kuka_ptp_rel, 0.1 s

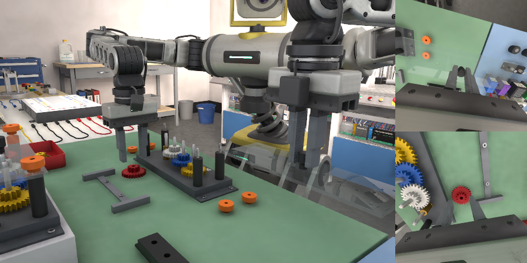R joints 97 26 -99 100 -84 83 -5, 423 -66 49, -1 0 -100, 98 -19 -1, 38. L joints 123 67 -114 106 104 -93 26, 408 331 136, 0 0 -100, 19 98 0, 17. Torso joints 305. Base. Camera 817 516 285, -70 -67 -26, -69 72 0

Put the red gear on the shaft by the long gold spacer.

R: PTP_REL {A1 -0.05, A2 -0.07, A3 -0.08, A4 -0.05, A5 -0.15, A6 -0.08, A7 -0.23}
L: GRIP(0.1)
